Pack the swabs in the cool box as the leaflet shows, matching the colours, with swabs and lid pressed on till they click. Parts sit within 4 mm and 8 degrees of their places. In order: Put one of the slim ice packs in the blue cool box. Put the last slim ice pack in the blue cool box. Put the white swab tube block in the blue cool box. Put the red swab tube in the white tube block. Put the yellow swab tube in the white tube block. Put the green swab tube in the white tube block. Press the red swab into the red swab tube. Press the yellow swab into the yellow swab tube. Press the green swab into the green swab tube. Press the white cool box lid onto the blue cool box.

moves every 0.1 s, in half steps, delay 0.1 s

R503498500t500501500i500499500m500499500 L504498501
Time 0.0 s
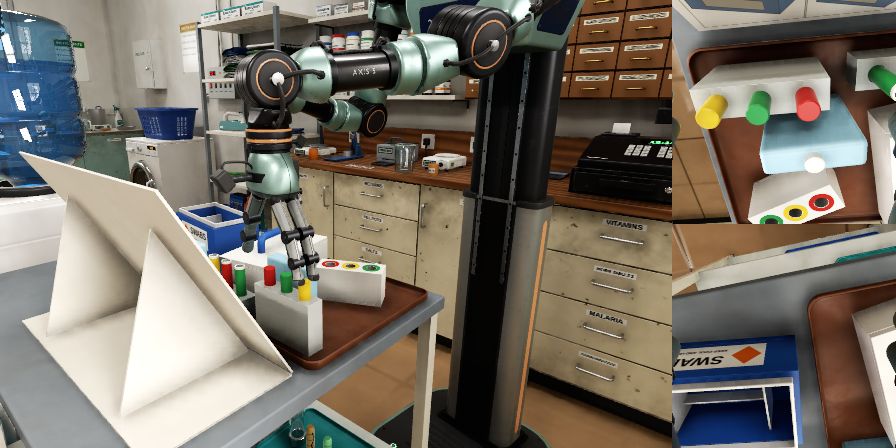C516 R463553497501600502566501425126t500425646i512574647m488574647e519511552 L477555393500600499436501577126t500575645i512426647m488426647e549479424

R484496500499512502500t500509500i500491500m500491500 L510492495
R456492496500532503500t500512500i500488500m500488500 L514486486
R429488494499552504500t500511500i500489500m500489500 L525476471
R407488492498566506500t500508499i500490499m500490499 L535468459
R399488493499570507500t500507500i500489500m500489500 L543462450
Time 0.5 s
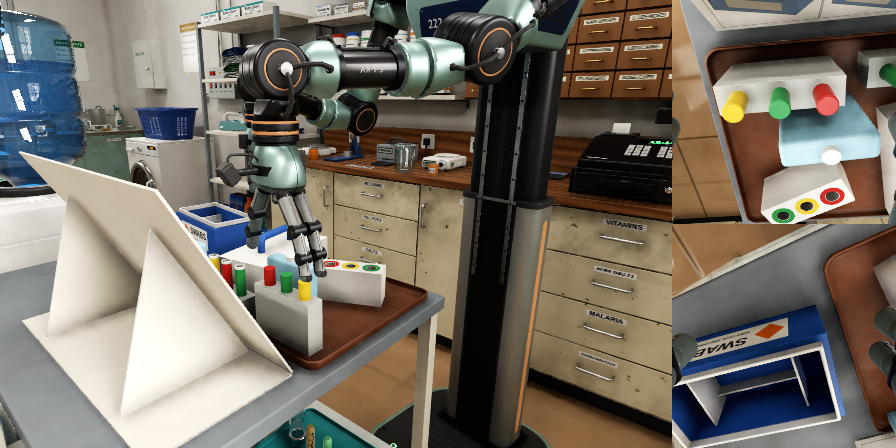C516 R452552497499600502543502410107t500437646i512561647m488561647e512510550 L480552389500600499436501577126t500575645i512426647m488426647e551482424

R397488494499574507500t500506500i500489500m500489500 L547460448
R399488495498574509500t500506500i500488500m500488500 L542464457
R400490497496572507500t500507500i500489500m500489500 L533472470
R396490496495574509500t500508500i500489500m500489500 L520482483
R396488496495572509500t500508500i500489500m500489500
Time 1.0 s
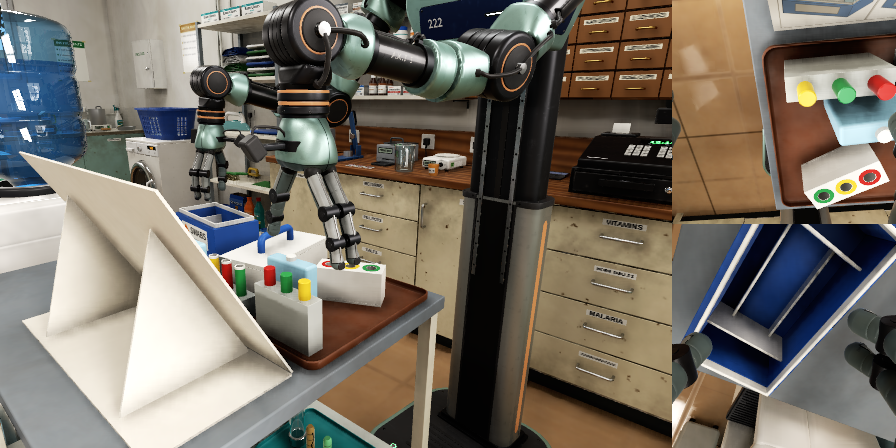C516 R424550495495600502477501403081t500447646i512545647m488545647e494503541 L490543378499600499436501577126t500575645i512426647m488426647e557488420

R397486494494572508500t500508500i500495500m500495500 L503496500
R399484493492572509500t500509500i500495500m500495500
R414486493495564509500t500509500 L503498500
R431488494496552507500t500504500i500499500m500499500
R461492496498532506500t500504499i500493499m500493499
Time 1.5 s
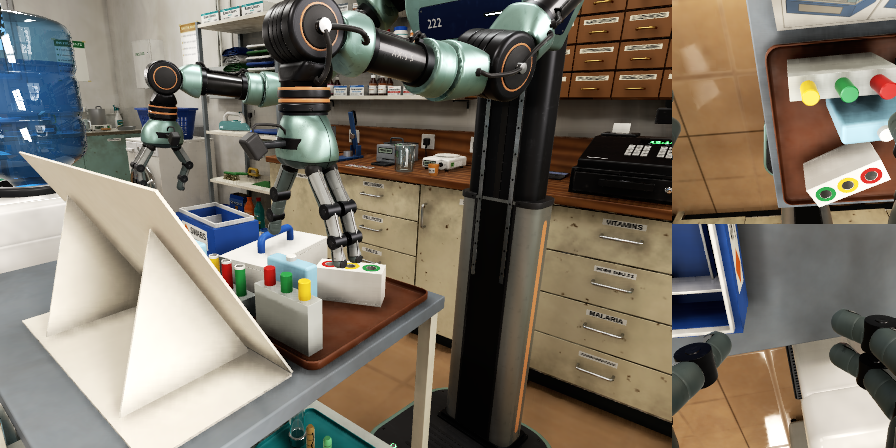C516 R399547493490600502424494435060t500459646i512536647m488536647e478491528 L490543378500600499436501577126t500575645i512426647m488426647e557488420

R486494498499514504500t500504500i500499500m500499500
Rt500506499i500496499m500496499
Rt500502500i500502500m500502500
hold
hold
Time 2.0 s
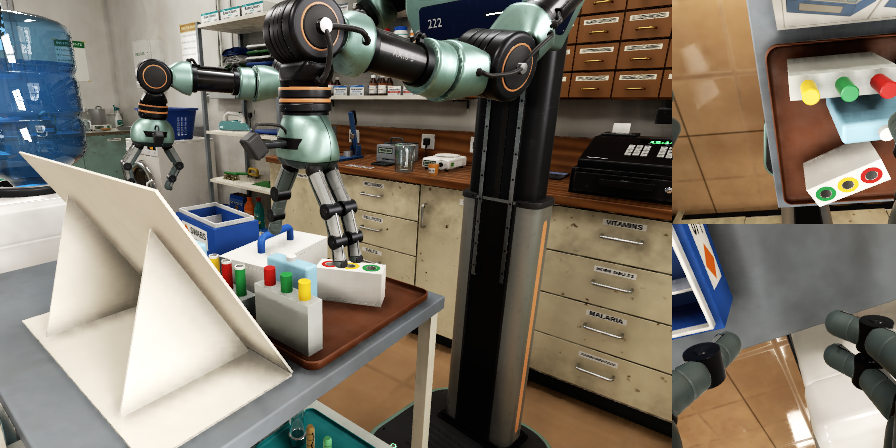C516 R395546493488599502418491443052t500464645i512533646m488533646e475486524 L490543378500600499436501577126t500575645i512426647m488426647e557488420

hold
R506496500 L506496500
hold
hold
hold
hold
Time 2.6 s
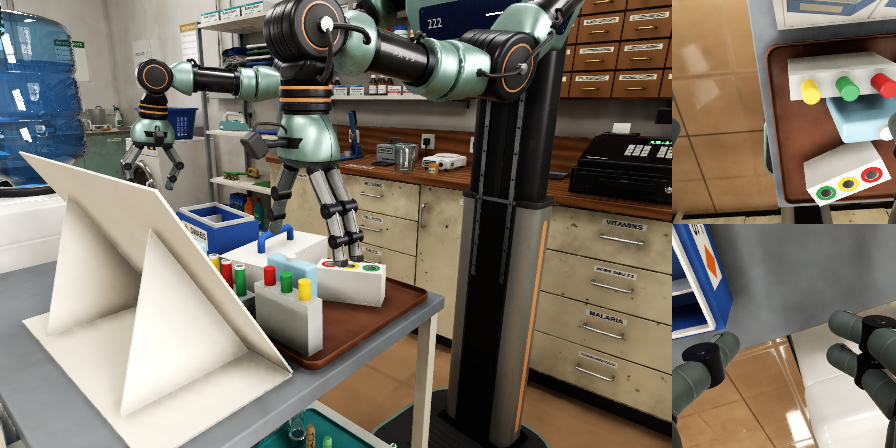C516 R395546493488599502418491443054t500464645i512535646m488535646e475487524 L490543378500600499436501577126t500575645i512426647m488426647e557488420

B500501501
B498509508
B494524521
B490539534
B487550543
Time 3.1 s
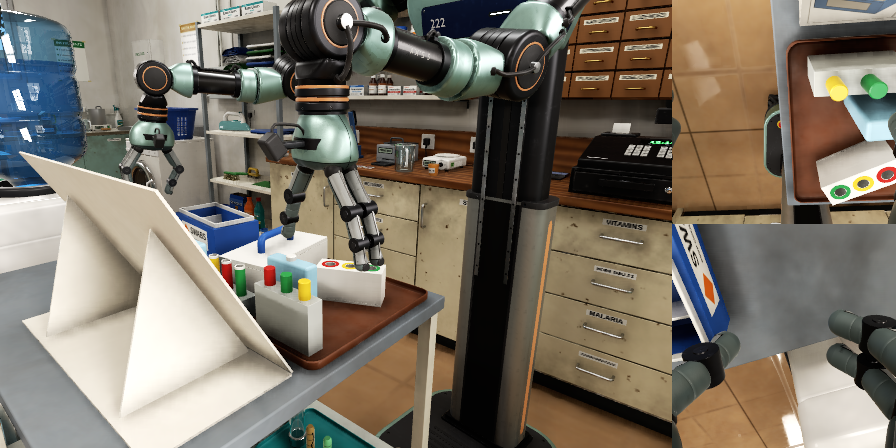C516 R399548483489599501420492440054t500464645i512535646m488535646e478487519 L498542372501600498433502574126t500575645i512426647m488426647e563488416

B486554547
B485555548
B486550544
B490538534
B494523522
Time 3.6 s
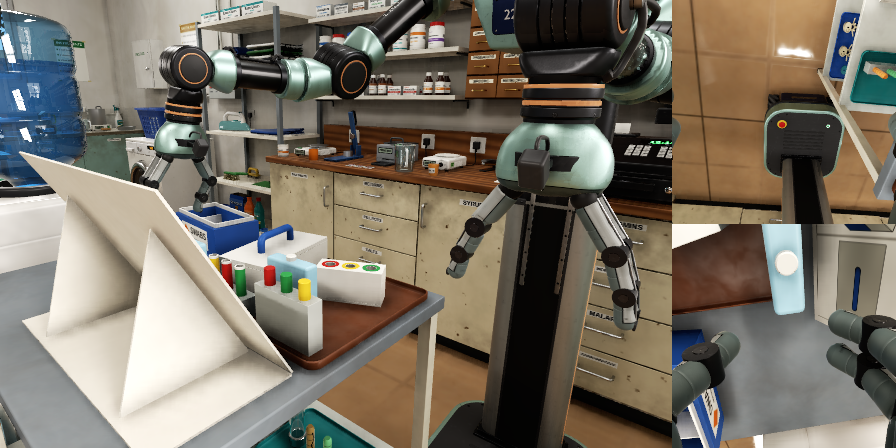C516 R432546435488599500432491428054t500464645i512535646m488535646e500487486 L548543342499600499422500562126t500575645i512426647m488426647e601488399

hold
hold
hold
hold
hold
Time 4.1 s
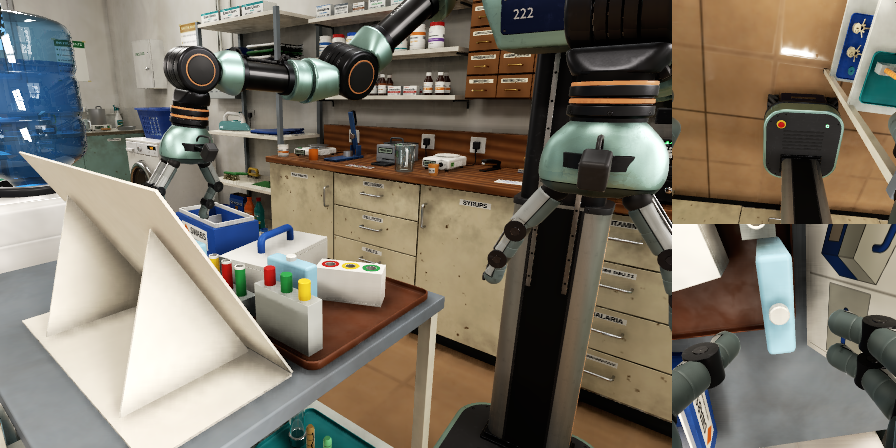C516 R434547430488599499433491426054t500464645i512535646m488535646e506486478 L552543340500600499420501560126t500575645i512426647m488426647e609488396

hold
hold
hold
hold
hold
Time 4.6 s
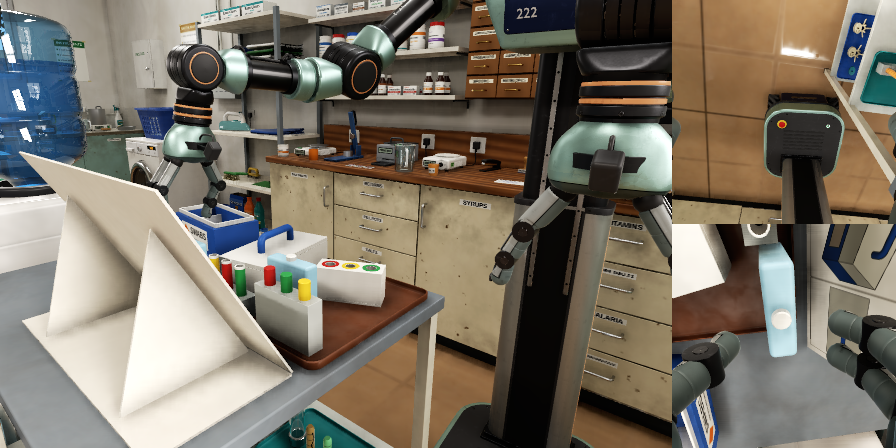C516 R435546429488599499433491426054t500464645i512535646m488535646e506487479 L554543340500600499420501560126t500575645i512426647m488426647e610488396

R499518504500498500500t500501500i500499500m500499500
R498536506t500505500i500495500m500495500
R499546504500498500500
R500544503t500505500i500495500m500495500
R502540501t500505500i500495500m500495500
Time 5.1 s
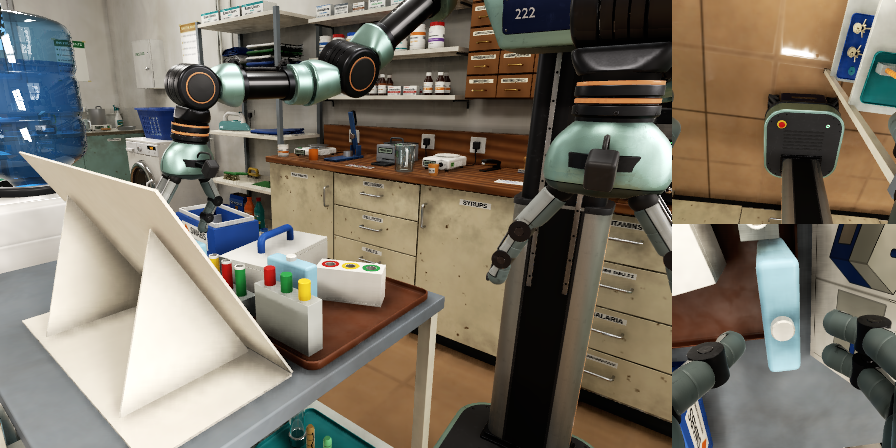C516 R434554430489599499434492425046t500468645i512531646m488531646e505485477 L554543340500600499420501560126t500575645i512426647m488426647e609488396

R502536501t500506499i500496499m500496499
R503518500t500502500i500498500m500498500
R504504501t500506499i500496499m500496499
Rt500499501i500501501m500501501
Rt500503501i500497501m500497501
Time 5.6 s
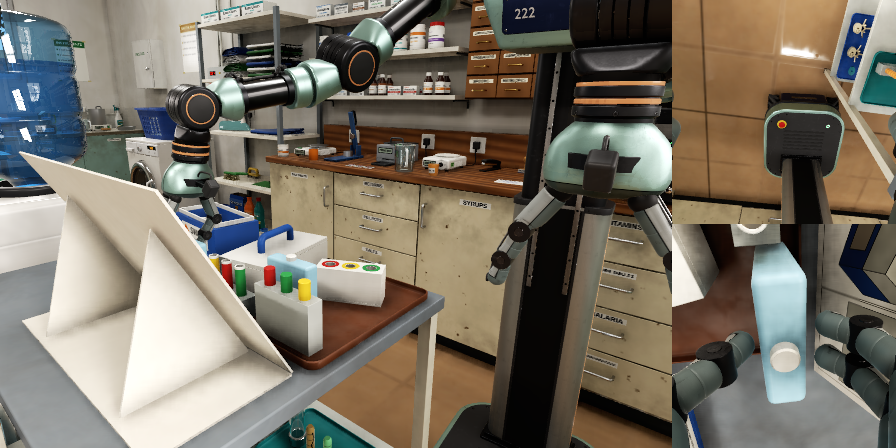C516 R433561430489599499434492425035t500474645i512526646m488526646e505483474 L554543340500600499420501560126t500575645i512426647m488426647e609488396

Rt500504501i500496501m500496501
Rt500505500i500495500m500495500
Rt500506500i500494500m500494500
Rt500506500i500494500m500494500
Rt500506500i500495500m500495500
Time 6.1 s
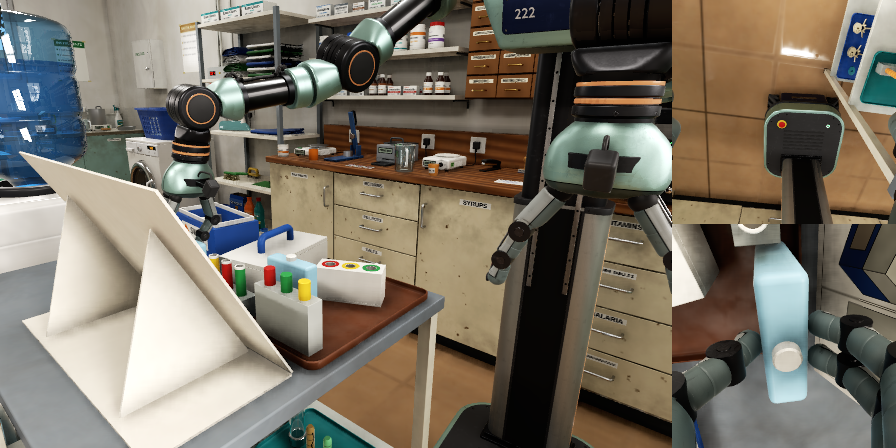C516 R433561430488599499434492425025t500479646i512521647m488521647e505483474 L554543340500600499420501560126t500575645i512426647m488426647e609488396

Rt500502499i500499499m500499499
Rt500510496i500493497m500493497
Rt500518492i500487495m500487495
Rt500524489i500482493m500482493
Rt500522490
hold
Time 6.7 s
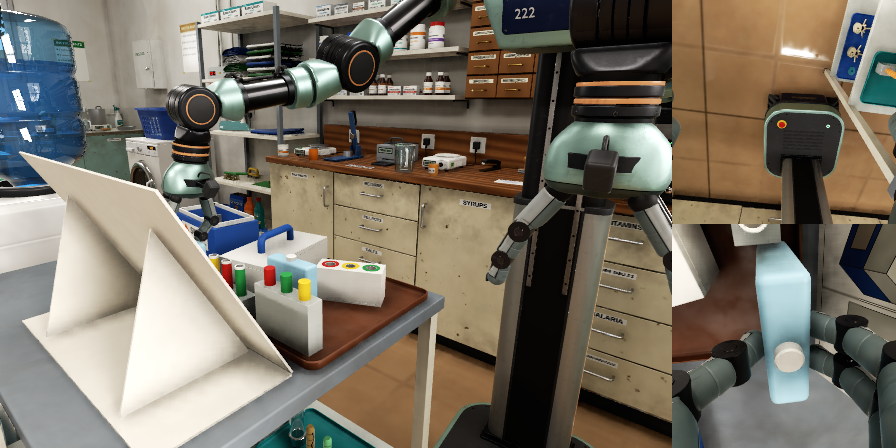C516 R433561430489599499434492425020t500482645i512519646m488519646e505483474 L553543340500600499420501560126t500575645i512426647m488426647e609488396

hold
hold
hold
R506492502
hold
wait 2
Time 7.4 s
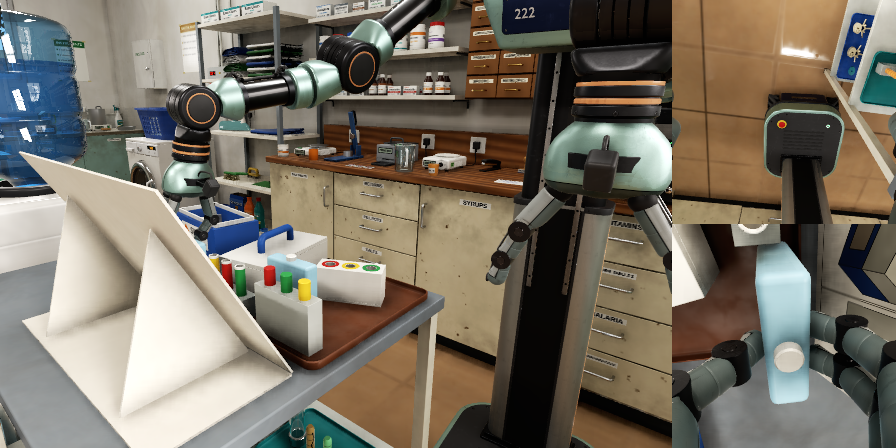C516 R433561430488599499434491425020t500482645i512519646m488519646e505484474 L553543340500600499420501560126t500575645i512426647m488426647e609488396

R503466503
R502438504
R502414513
R506410524501494498500
R506420539501472498500
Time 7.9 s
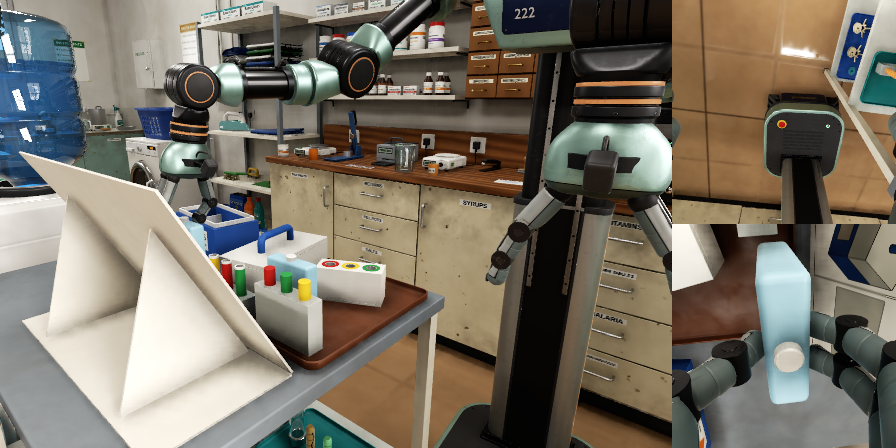C516 R433551431488599499434491425020t500482645i512519646m488519646e505486479 L553543340500600499420501560126t500575645i512426647m488426647e609488396

R507446553501450496500
R511462567502438494500
R515468575502436494500
R515474581502436494500
R515476581502436494500
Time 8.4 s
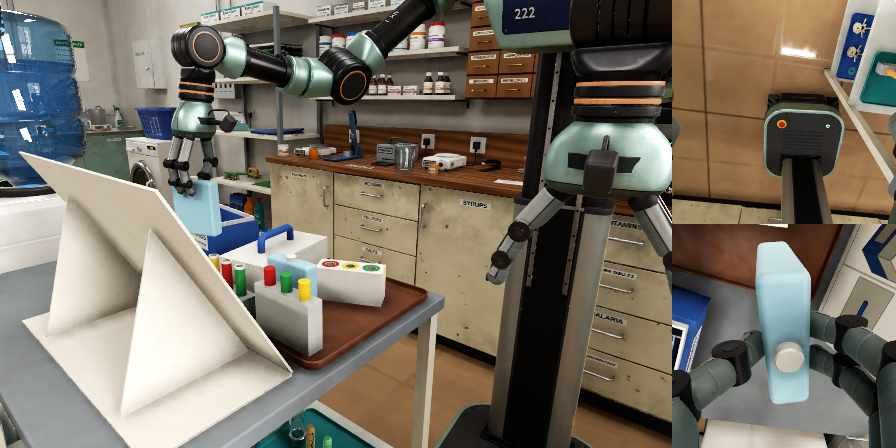C516 R434537446492600496471494404020t500482645i512519646m488519646e503488497 L553543340500600499420501560126t500575645i512426647m488426647e609488396

R515478581502436494500
R514478580498436496500
R512478581495436496500
R512476584495436496500
R512478578497438497500
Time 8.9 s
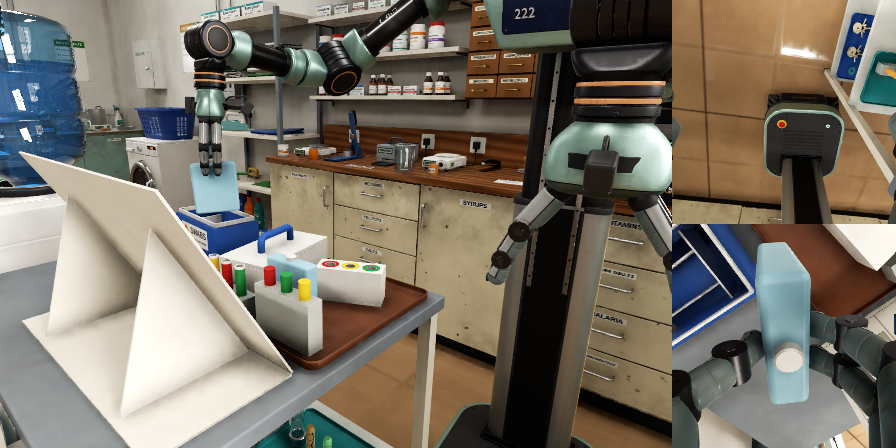C516 R436532467499600494529494405020t500482645i512519646m488519646e499481522 L554543340500600499420501560126t500575645i512426647m488426647e609488395

R510482574497438497500
R510504553497458497500
R508520531498476499500
R507518511
R505506504
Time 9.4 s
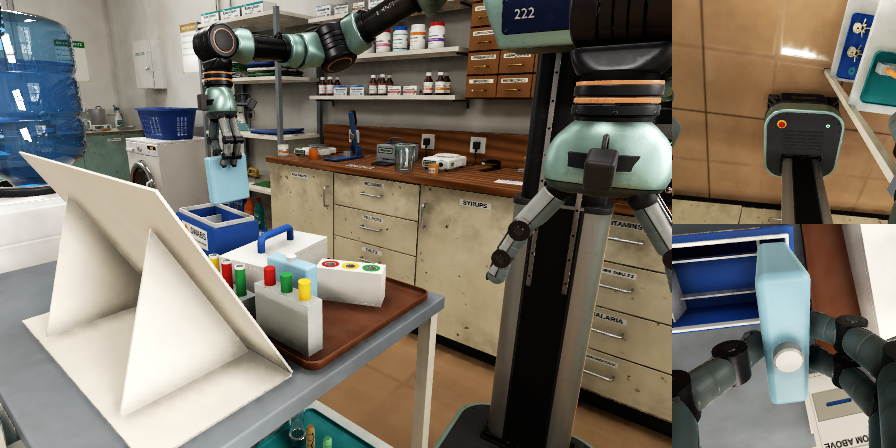C516 R438532482504600492567491426020t500482645i512519646m488519646e499470538 L554542340500600499420501560126t500575645i512426647m488426647e610488395

hold
hold
R506506500502500501500
R505518497
R505524494503502500500
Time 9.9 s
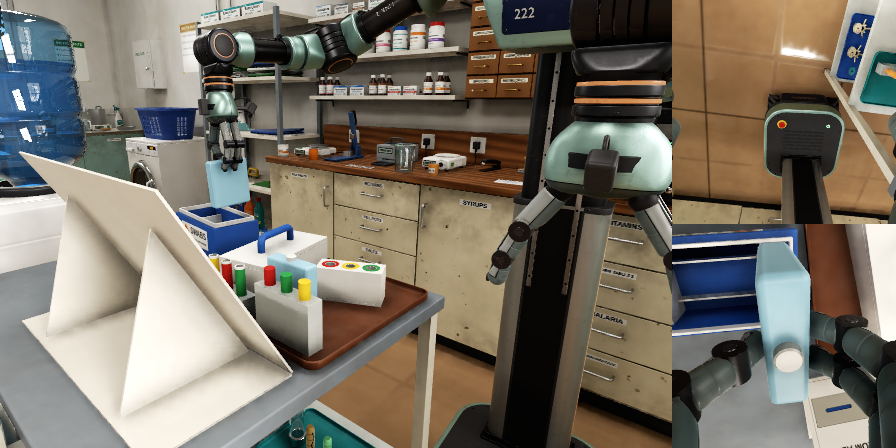C516 R438534482504600492567492427020t500482645i512519646m488519646e499471538 L554543340500600499420501560126t500575645i512426647m488426647e610488395

R505520494
R505514497502500501500
R504510501
R502504501
R500502497499500502500
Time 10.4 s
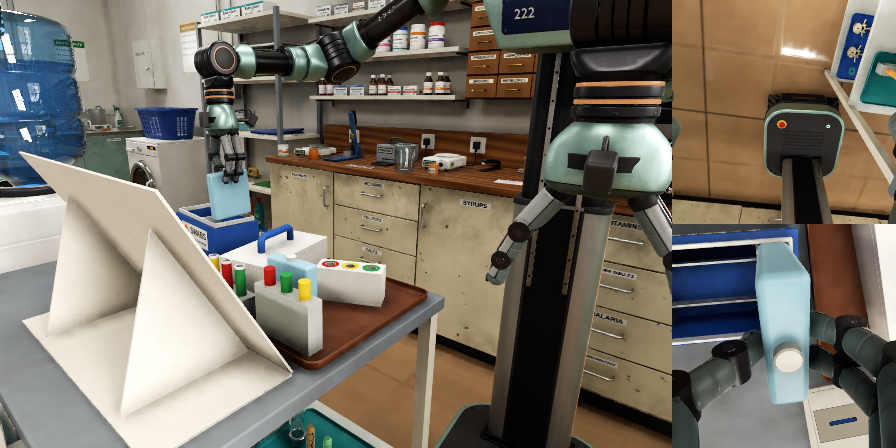C516 R438540481504600494567493426020t500482645i512519646m488519646e501476534 L553543340500600499420501560126t500575645i512426647m488426647e609488395

R503504500497500503500
R509508502495500506500
R514510502495500506500
R517512501495500506500
R513512500
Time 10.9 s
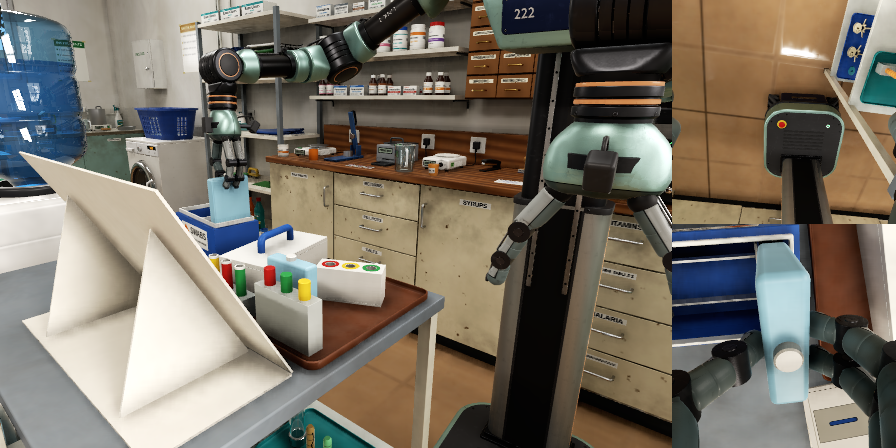C516 R439543480501600491567493427020t500482645i512519646m488519646e502476537 L553543340500600499420501560126t500575645i512426647m488426647e609488395

R508514499
R506518500
R503518500
hold
R504500501
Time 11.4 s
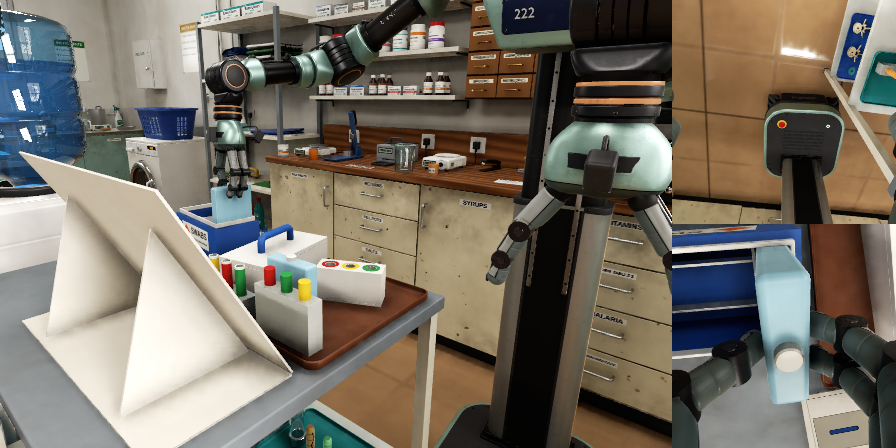C516 R440548480499599490568493427020t500482645i512519646m488519646e503478537 L553543340500600499420501560126t500575645i512426647m488426647e609488395

hold
hold
hold
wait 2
R503496500
hold
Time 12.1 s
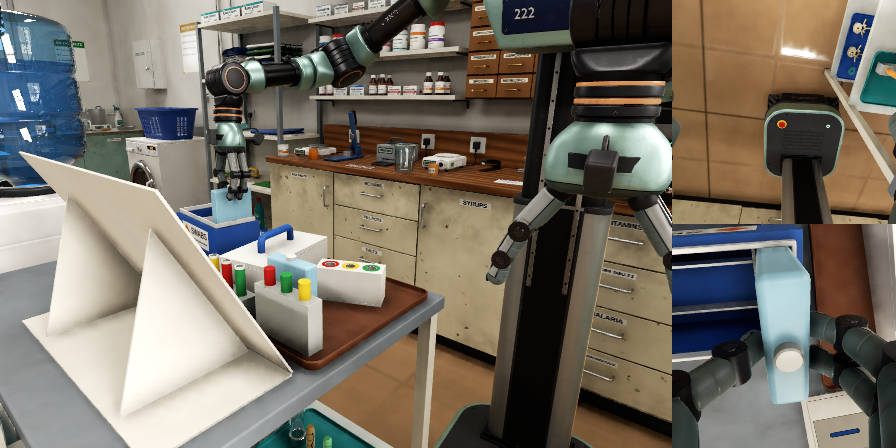C516 R440549481500599490568493427020t500482645i512519646m488519646e504478537 L554543340500600499420501560126t500575645i512426647m488426647e610488395

hold
hold
R503510500
R503524500
R503534500
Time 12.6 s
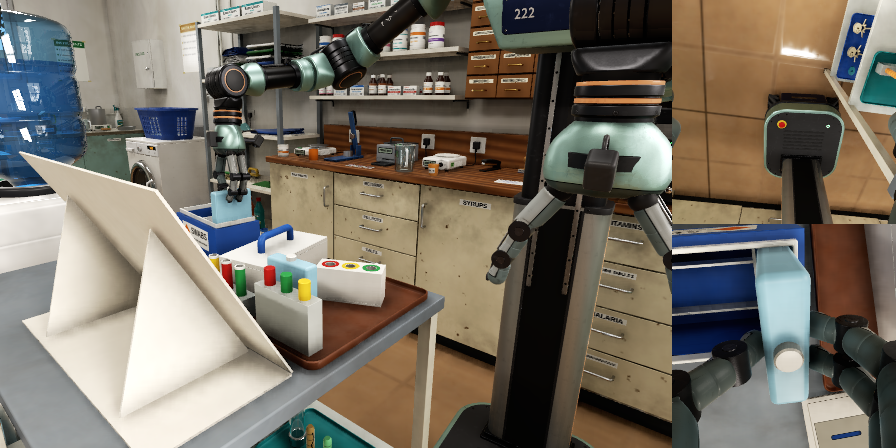C516 R440551480500599490568493427020t500482645i512519646m488519646e504479536 L554543340500600499420501560126t500575645i512426647m488426647e609488395

R502536501
R503530500
R503520500t500516493i500487496m500487496
R504508501t500506498i500496499m500496499
Rt500499500i500501500m500501500
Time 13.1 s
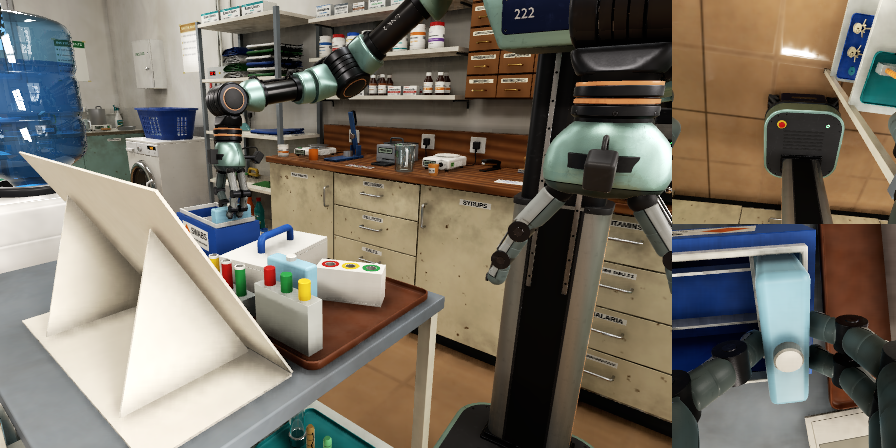C516 R439559480500599490568493427020t500482645i512519646m488519646e506485531 L553543340500600499420501560126t500575645i512426647m488426647e609488395

Rt500498500i500502500m500502500
Rt500497500i500503500m500503500
Rt500497500i500504500m500504500
Rt500492500i500507500m500507500
Ri500505500m500505500
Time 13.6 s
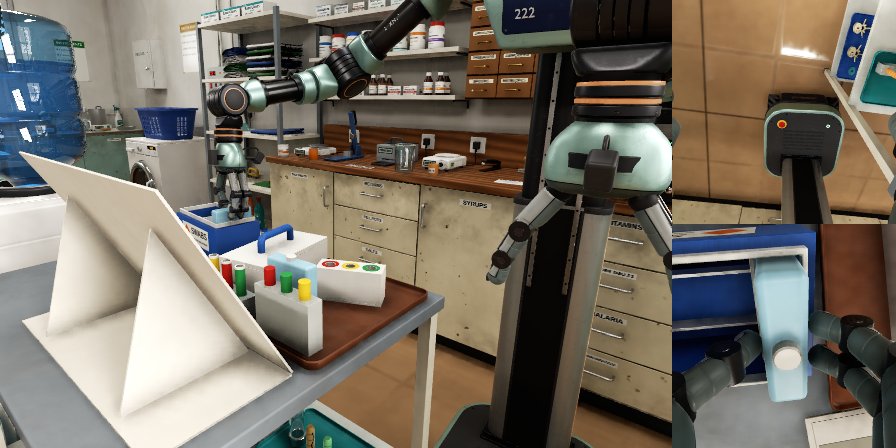C516 R439559480499599490568493427029t500477646i512523647m488523647e506485531 L554543340500600499420501560126t500575645i512426647m488426647e609488395

hold
hold
Ri500501500
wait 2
R504466501
R508436494499504502500t500496500i500504500m500504500
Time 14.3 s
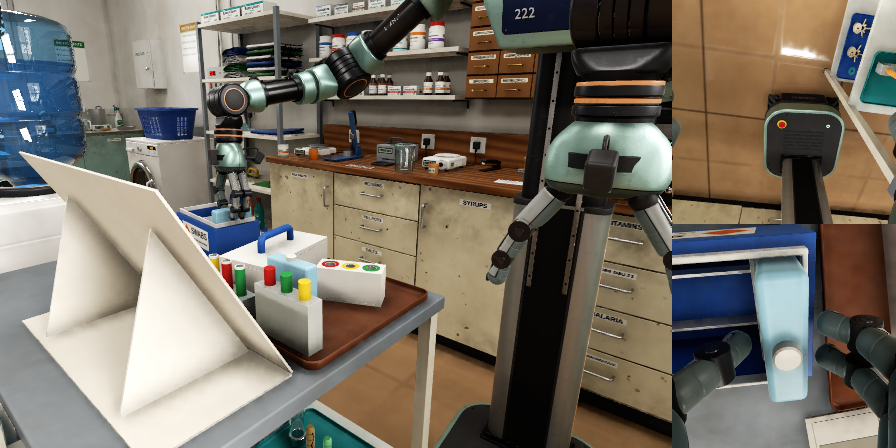C516 R439559480500599490568493427040t500471646i512528647m488527647e506485531 L554543340500600499420501560126t500575645i512426647m488426647e609488395

R521430466497518500500t500493500i500507500m500508500
R539444433496536499500m500507500
R551458409494546498500
R553472403494550498500
R553480403494552498500
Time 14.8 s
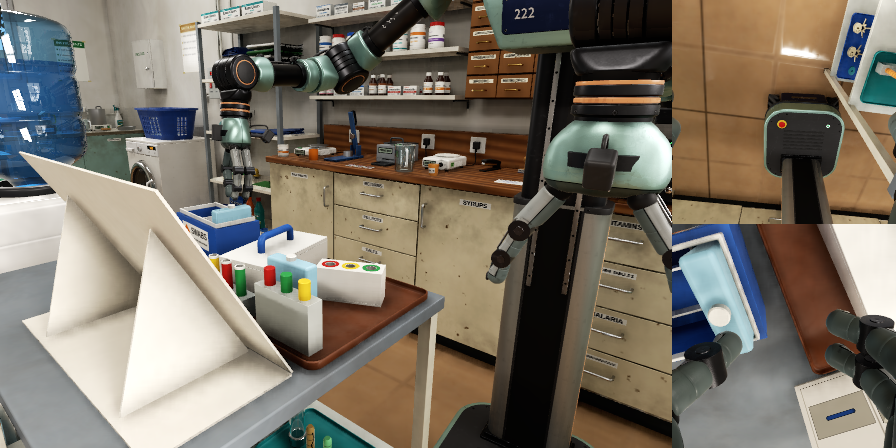C516 R446545468497599487550490414052t500465646i512534647m488534647e505483533 L554542340500600499420501560126t500575645i512426647m488426647e609488395

R553484403494554498500
R555490405493554499500
R556492403493552499500
R558496405491552498500
R556500406490552497500
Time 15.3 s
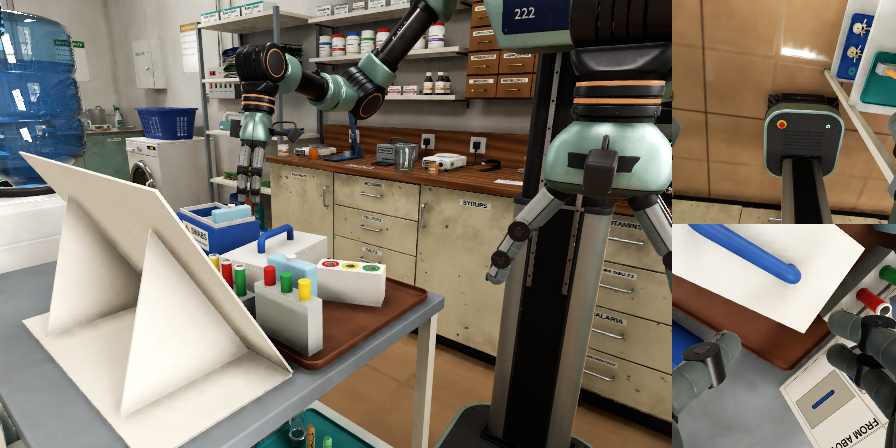C516 R461542443492598484504485401053t500464646i512534647m488535647e515498515 L553543340500600499420501560126t500575645i512426647m488426647e609488395

R556504403488552495500
R556508400488552495500
R557512399490554497500
R553516406490550497500
R543526431491538498500
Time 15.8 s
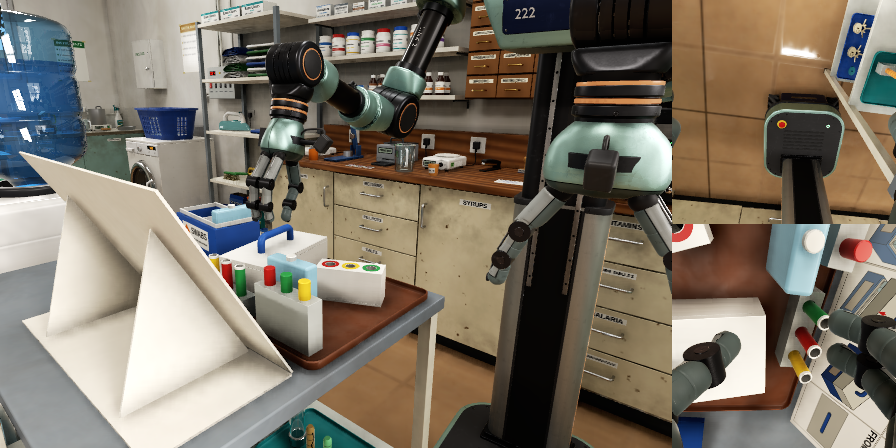C516 R476545417487597480457477413053t500464646i512534647m488535647e531508489 L554543340500600499420501560126t500575645i512426647m488426647e609488396

R527534460496522499500
R513526485497510500500
R504508498
hold
R502498501500500500500
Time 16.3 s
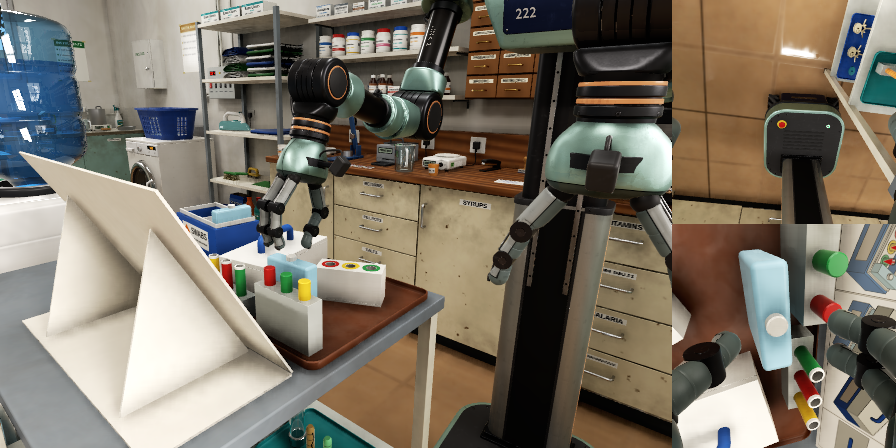C516 R482551407484597479440474424053t500464646i512534647m488535647e540508480 L554543340500600499420501560126t500575645i512426647m488426647e609488396

R502498501
R502500501t500504500i500496500m500496500
R502520501t500505500i500495500m500495500
R503540500t500505500i500495500
R503546500500498500500t500505500i500495500m500495500
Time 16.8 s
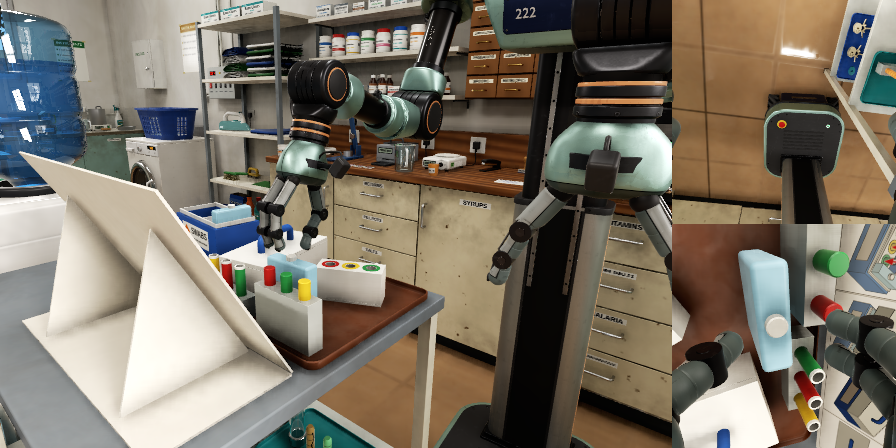C516 R482553406484597479440474424049t500467646i512532647m488532647e540508480 L554543340500600499420501560126t500575645i512426647m488426647e609488396

R503540500t500503499i500498499m500498499
R503524500t500510498i500493499m500493499
Rt500502500i500498500m500498500
R502498501t500506499i500495500m500495500
Rt500501501i500498501m500498501
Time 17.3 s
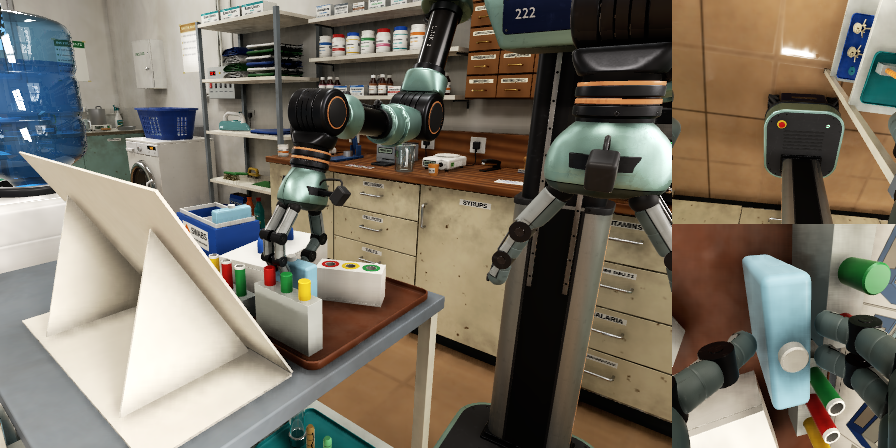C516 R482561406485597479441474424033t500475644i512526646m488526646e541509481 L554543340500600499420501560126t500575645i512426647m488426647e609488396

Rt500503501i500496501m500496501
Rt500503501i500496500m500496500
Rt500504500i500495500m500495500
Rt500505500i500494500m500494500
Rt500501500i500499500
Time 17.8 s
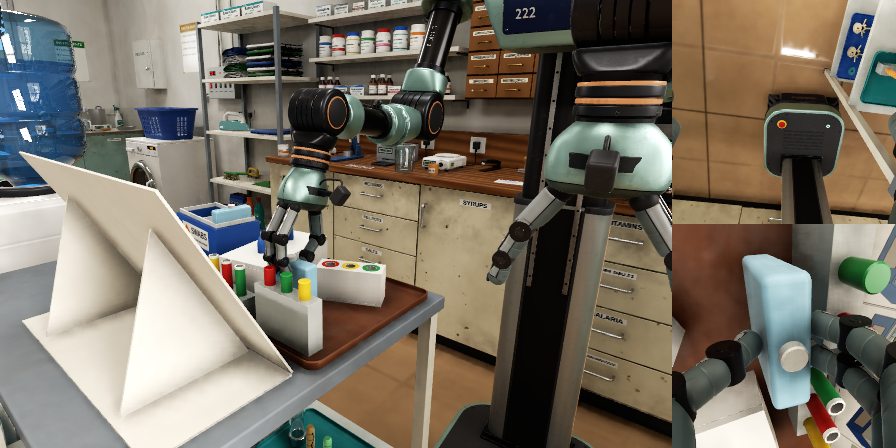C516 R482561406485597479441474424025t500479646i512521647m488521647e541509481 L554543340500600499420501560126t500575645i512426647m488426647e609488396

Rt500508497i500494498m500494498
Rt500516493i500488495m500489495
Rt500523489i500483493m500484493
Rt500522490
Ri500483494m500484494
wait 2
R502464501
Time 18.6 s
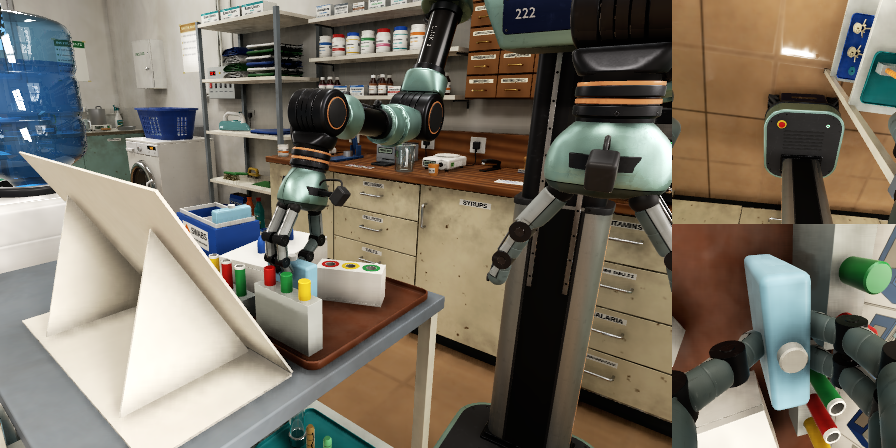C516 R482561406485597479441474424021t500481645i512519646m488519646e541509481 L554543340500600499420501560126t500575645i512426647m488426647e609488396

R500430500
R500402500
R500388503
R495384512
R486394525498506499500
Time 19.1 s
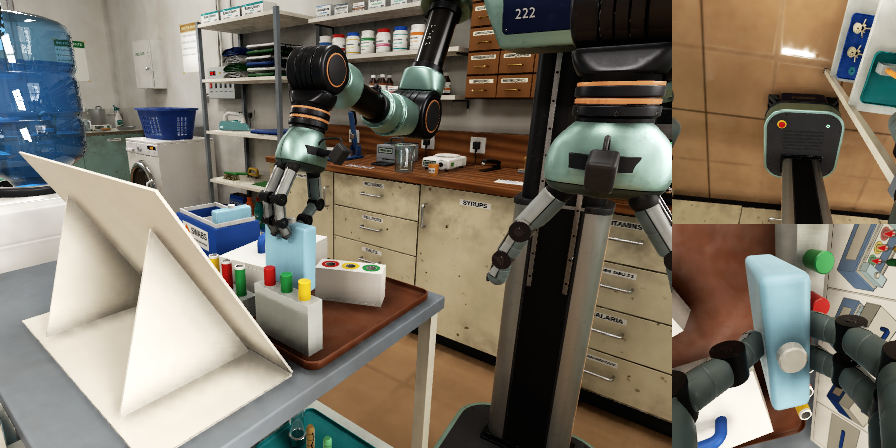C516 R482544406485596479441474424021t500481645i512519646m488519646e538508479 L554543340500600499420501560126t500575645i512426647m488426647e609488396

R472428552500524497500
R455460577501542496500
R447484594502548494500
R444492597501548496500
R444496600501546496500
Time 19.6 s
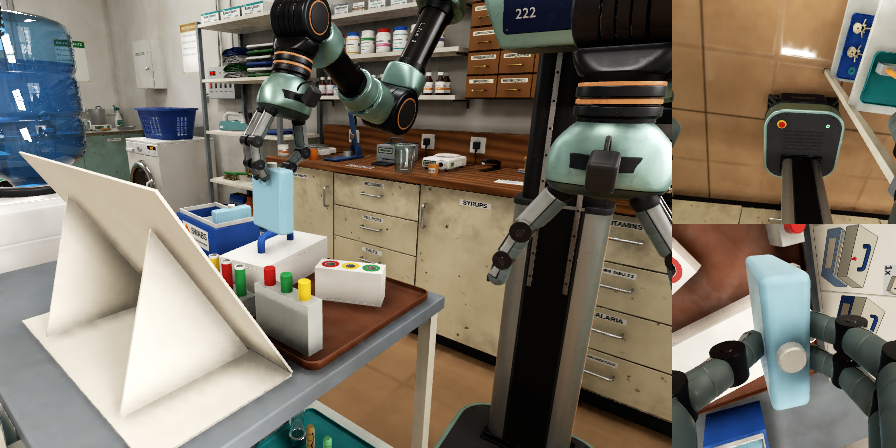C516 R473528421482597483423476441021t500481645i512519646m488519646e526505488 L554543340500600499420501560126t500575645i512426647m488426647e609488396

R445496598501546496500
R445496595501546496500
R444498597501546496500
R445498595501546496500
R448498592500546497500
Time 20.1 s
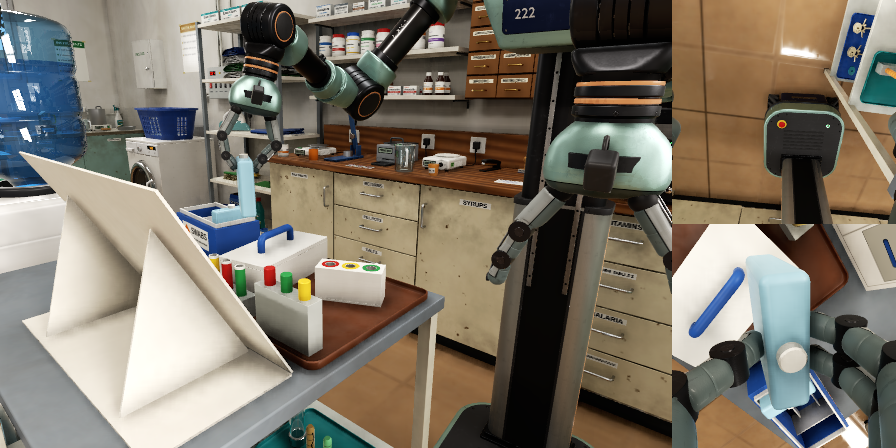C516 R457528446481598492405480478021t500481645i512519646m488519646e510496512 L554543340500600499420501560126t500575645i512426647m488426647e609488396

R445496592500546500500
R445496595500546503500
R445496595500546506500
R447496594500544506500
R445494595500546506500
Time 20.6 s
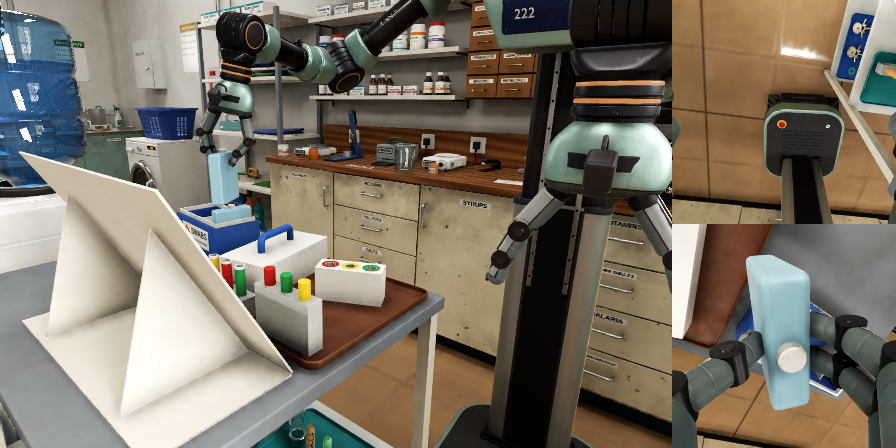C516 R442528470479598500404480519021t500481645i512519646m488519646e502480532 L553543340500600499420501560126t500575645i512426647m488426647e609488395

R448492595500544506500
R448494595500544506500
R448498598500546506500
R453504592499546504500
R456512589500546506500
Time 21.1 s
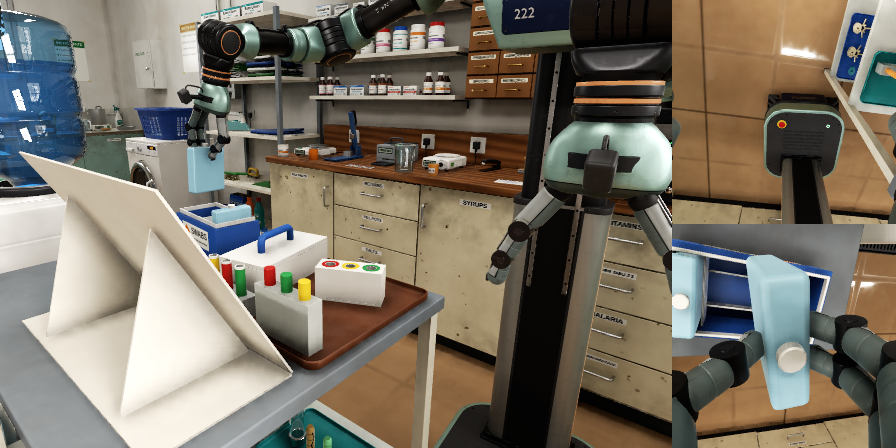C516 R426528494477597509421476556021t500481645i512519646m488519646e498465541 L554543340500600499420501560126t500575645i512426647m488426647e610488395

R472532560500530506500
R488548532
R498534512
hold
R506496500
